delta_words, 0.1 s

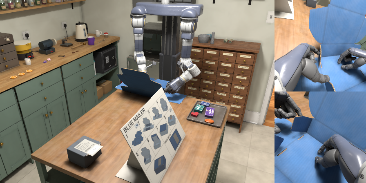R 74 787 1577, 34 94 -7, -26 2 -97, 3, tips 15 34 125, 16 60 126, 7 44 74, -10 40 66, -21 39 59. L 182 737 1508, -62 62 48, 49 -17 86, 53, tips 15 0 124, 14 -93 125, 6 -43 75, -10 -40 66, -21 -39 60. Base. Camera 1685, -1 45 89, 100 2 0

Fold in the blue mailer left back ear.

R right 2 down 21 away 5 tipaway 2 open 17t496492501i497519502m500500499r500500499l500500500 L left 26 down 5 away 7 tipnear 4 cw 1 tipright 3 close 1t501500500i501501501m500500500r500500500l501500500 B500500500
